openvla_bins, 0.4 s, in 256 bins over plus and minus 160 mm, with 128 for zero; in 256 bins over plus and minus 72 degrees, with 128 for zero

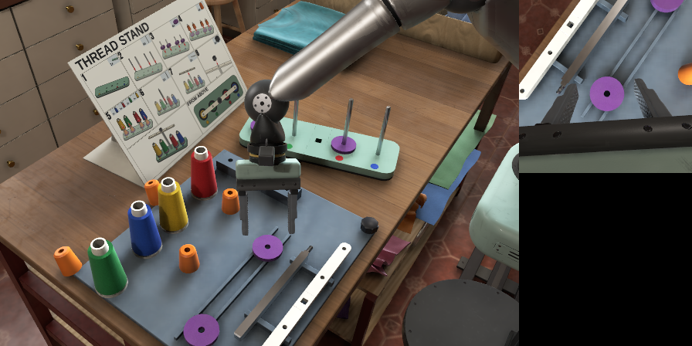R 16 97 893, 2 98 19, -100 3 -6, 72. Base. Camera 762, 1 -73 -68

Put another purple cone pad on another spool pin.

128 141 139 128 128 128 168 128 128 128
